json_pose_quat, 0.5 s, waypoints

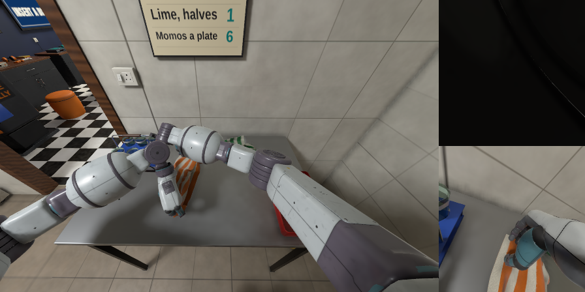R 790 203 881, 1 0 -100, 92 -39 1, 39, tips 21 29 153, 30 88 155, 6 88 154. L 417 177 916, 0 0 -100, 87 50 0, 0, tips 19 -46 154, 30 -62 155, 5 -60 154. Base. Head 0 43. Camera 165 0 1502, 73 0 -68, 0 -100 0
{"right": {"position": [0.790, 0.203, 0.881], "rotation": [0.001, 0.832, 0.554, 0.005], "gripper": 0.039, "thumb": [0.021, 0.029, 0.153], "index": [0.030, 0.088, 0.155], "middle": [0.006, 0.088, 0.154]}, "left": {"position": [0.417, 0.177, 0.916], "rotation": [0.001, 0.500, 0.866, 0.000], "gripper": 0.000, "thumb": [0.019, -0.046, 0.154], "index": [0.030, -0.062, 0.155], "middle": [0.005, -0.060, 0.154]}, "base": [0.000, 0.000, 0.000], "head": [0.000, 0.750]}

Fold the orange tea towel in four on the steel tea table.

{"right": {"position": [0.790, 0.203, 0.878], "gripper": 0.028, "thumb": [0.021, 0.033, 0.153], "index": [0.030, 0.081, 0.154], "middle": [0.006, 0.081, 0.154]}, "left": {"position": [0.418, 0.177, 0.916], "thumb": [0.026, -0.082, 0.139], "index": [0.028, -0.039, 0.144], "middle": [0.007, -0.051, 0.148]}}
